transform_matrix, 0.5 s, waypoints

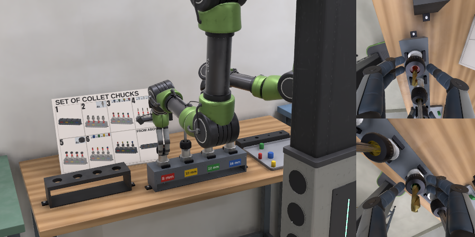R 483 -10 970, 1 0 -100, 71 -71 0, 44, tips 0 -31 145, 12 30 147, -12 30 147. L 510 168 968, 0 0 -100, 94 -35 0, 44, tips 0 31 145, 12 -30 147, -12 -30 146. Base. Camera -957 954 1690, 81 -47 -35, -51 -86 -3
right matrix: 0.705 0.709 0.007 0.483 0.709 -0.705 0.000 -0.010 0.005 0.005 -1.000 0.970; gripper: 0.044; thumb: 0.000 -0.031 0.145; index: 0.012 0.030 0.147; middle: -0.012 0.030 0.147
left matrix: 0.346 0.938 -0.004 0.510 0.938 -0.346 -0.003 0.168 -0.004 -0.003 -1.000 0.968; gripper: 0.044; thumb: 0.000 0.031 0.145; index: 0.012 -0.030 0.147; middle: -0.012 -0.030 0.146
base: 0.000 0.000 0.000

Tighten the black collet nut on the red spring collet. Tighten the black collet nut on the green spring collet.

right matrix: 0.674 0.739 0.002 0.483 0.739 -0.674 -0.002 -0.010 0.000 0.003 -1.000 0.970; gripper: 0.038; thumb: 0.000 -0.026 0.145; index: 0.012 0.025 0.147; middle: -0.012 0.025 0.147
left matrix: 0.308 0.951 0.002 0.510 0.951 -0.308 -0.002 0.167 -0.002 0.002 -1.000 0.969; gripper: 0.038; thumb: 0.000 0.027 0.145; index: 0.012 -0.024 0.146; middle: -0.012 -0.025 0.146
base: 0.000 -0.001 -0.001
